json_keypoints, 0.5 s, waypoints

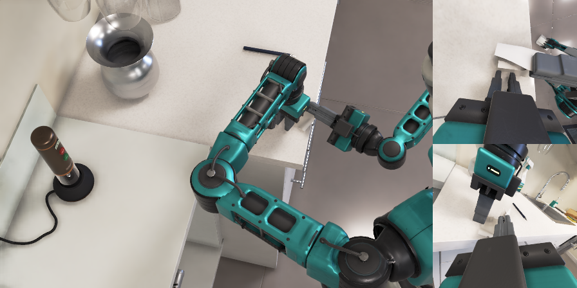R 447 25 954, 94 34 -7, 31 -74 60, 2. L 467 88 923, 0 -1 -100, -94 -34 0, 18. Camera -94 521 2168, 42 -19 -89, -51 -86 -6
{"right": {"points": [334.9, -16.6, 962.2, 443.9, 32.6, 947.3, 450.7, 16.6, 960.3]}, "left": {"points": [467.2, 88.8, 1043.0, 449.8, 81.8, 923.0, 485.1, 94.6, 923.0]}}

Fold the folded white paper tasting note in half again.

{"right": {"points": [331.9, -6.6, 962.5, 441.3, 39.3, 941.9, 446.7, 29.5, 958.5]}, "left": {"points": [467.4, 88.8, 1042.0, 449.9, 81.9, 922.0, 485.2, 94.7, 922.0]}}
